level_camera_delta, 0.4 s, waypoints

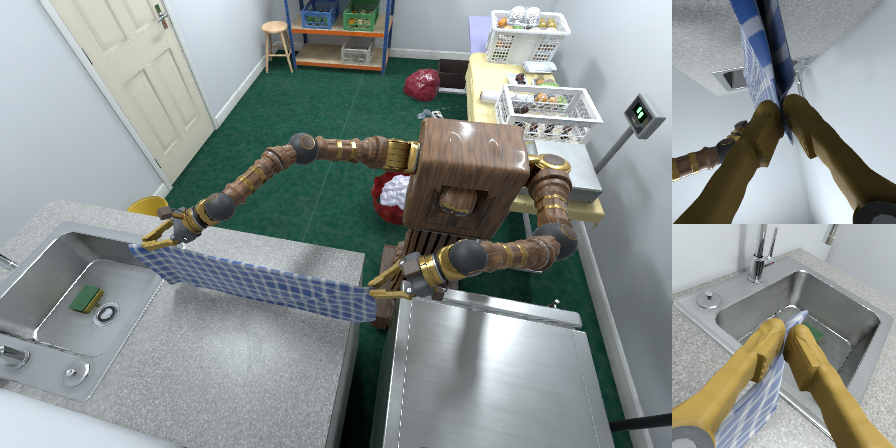R -508 635 441, -91 27 -31, -32 0 95, 2. L 63 646 304, -86 51 -7, 8 0 -100, 3. Camera 1796, -3 79 61, 100 4 0

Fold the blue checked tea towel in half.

R500500500500500500503 L500500500500500500497
